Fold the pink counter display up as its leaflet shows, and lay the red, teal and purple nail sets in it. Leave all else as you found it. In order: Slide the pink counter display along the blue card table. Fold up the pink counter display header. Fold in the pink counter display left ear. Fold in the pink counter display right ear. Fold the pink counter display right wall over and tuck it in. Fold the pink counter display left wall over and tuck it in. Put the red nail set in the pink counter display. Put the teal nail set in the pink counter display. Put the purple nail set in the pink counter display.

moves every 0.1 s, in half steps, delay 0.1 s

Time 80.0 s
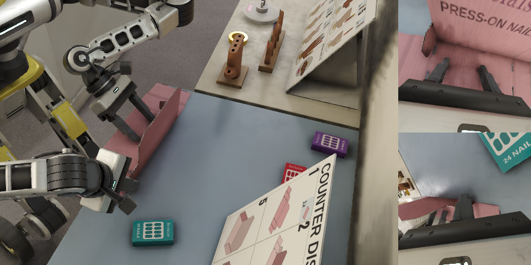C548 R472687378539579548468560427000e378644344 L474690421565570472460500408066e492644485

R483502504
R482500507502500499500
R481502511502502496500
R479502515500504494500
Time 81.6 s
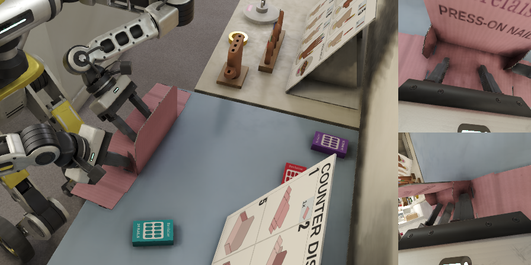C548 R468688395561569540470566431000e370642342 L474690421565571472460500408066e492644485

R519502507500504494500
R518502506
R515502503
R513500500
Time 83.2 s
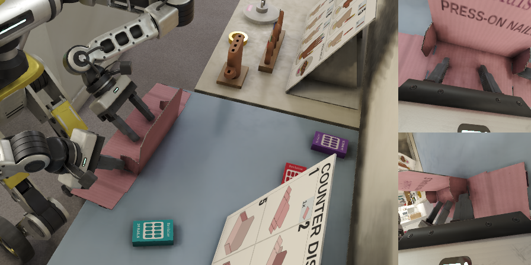C548 R463687390560567543471569433000e363644341 L474690421565570472460500408066e492644485

R500500469
R504502473501498502500
R504502483501498502500
hold
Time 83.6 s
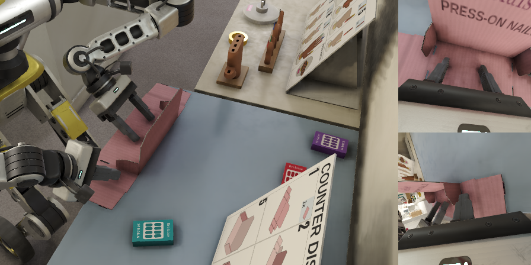C548 R463687384558567545472569434000e361645341 L474690421565570472460500408066e492644485

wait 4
R502502499
hold
hold
R479500478498494510500
R458498459494488521500
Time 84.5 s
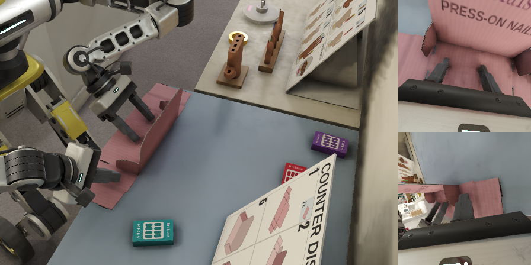C548 R462688383557568546471569433000e361645341 L474690421565570472460500408066e492644485

R453496456492486522500
R455498462492486522500e490476498
R459500467491486523500e500478500
R461502470492486525500
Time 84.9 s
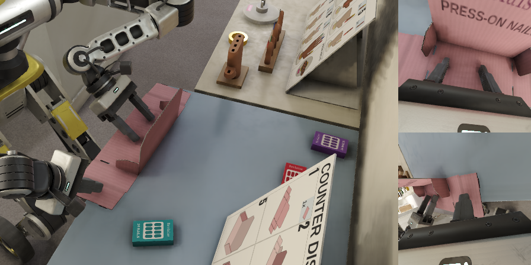C548 R452687374540579546468560427000e359641340 L474690421565570472460500408066e492644485

R462510474492488525500
R464518478492488525500
R469526482492488525500
R479532484494490524500
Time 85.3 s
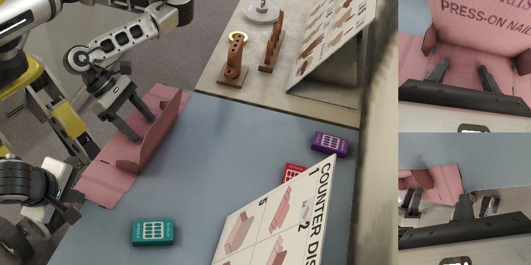C548 R444689369521587545465549420000e361639341 L474690421565570472460500408066e492644485

R490534495496494517500
R500532503
R504526507497500503500
R504520507
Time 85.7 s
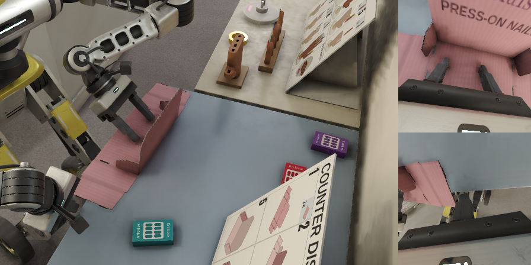C548 R442696368510590543464544418000e365641341 L474690421565570472460500408066e492644485

R504506507
R505496506
R505488503
R503488500
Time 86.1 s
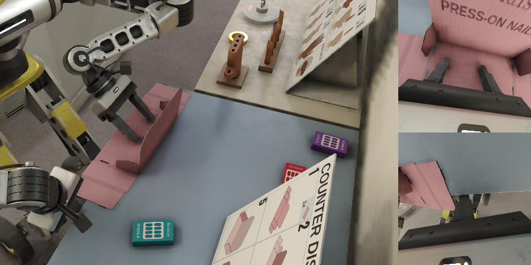C548 R442696370510590542463542417000e365641341 L474690421565570472460500408066e492644485

R501488502
R501488502
R500488500498500501500
R502490499
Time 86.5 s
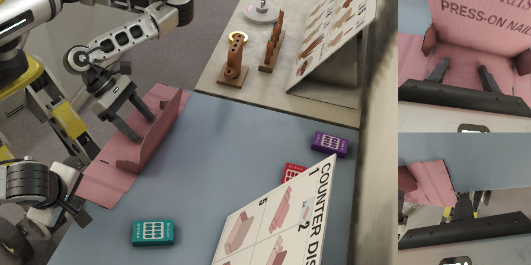C548 R443693370510590542463542417000e365640341 L474690421565570472460500408066e492644485

R503490500497500500500
R504490502496500501500
R501490502487500506500
R501490502476500512500e522470505
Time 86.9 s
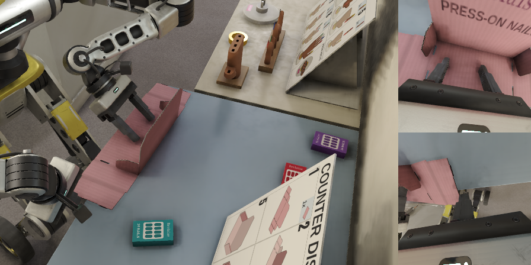C548 R443691371509592538463539416000e367638341 L474690421565570472460500408066e492644485

R502488499469500513500e533462509
R502488499469500513500
R501488502469500513500
R501488502470500514500
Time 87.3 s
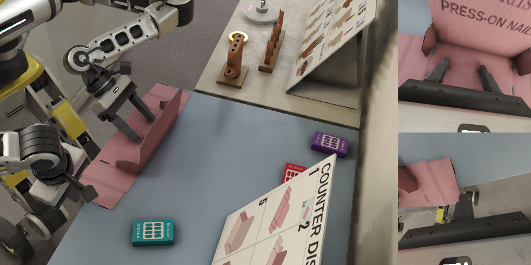C548 R443688371500599517460516410000e374630343 L474690421565570472460500408066e492644485

R501492502481500508500
hold
hold
hold
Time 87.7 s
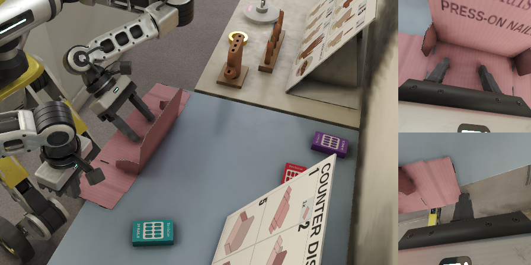C548 R443687371495600506460503409000e377628345 L474690421565570472460500408066e492644485

R500508494515500496500
R497516490528500490500
R497520490531498487500
R500520494531498487500
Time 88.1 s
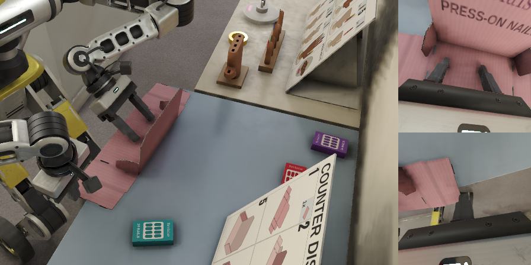C548 R442689370500598519460517410000e371633342 L474690421565570472460500408066e492644485

R502520499531500487500
R500522500531500487500
R503524503529500488500
R505526506528500490500
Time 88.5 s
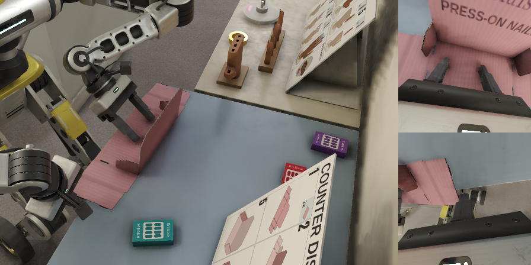C548 R442693370510591541464541416000e365640341 L474690421565570472460500408066e492644485

R505524509525500489500
R505520509522500489500
R505508509515500493500
R505498509
